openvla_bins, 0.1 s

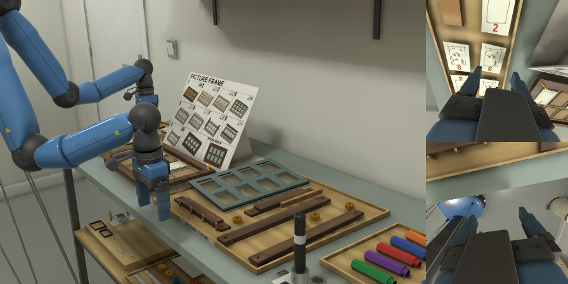R -143 159 1228, 6 95 32, 56 23 -80, 94. L -254 -69 2008, 5 95 31, 59 22 -78, 66. Base. Camera 1470, -5 -95 -31

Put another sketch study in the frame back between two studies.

128 128 128 128 128 128 255 139 124 139 128 127 128 180 128 128 128
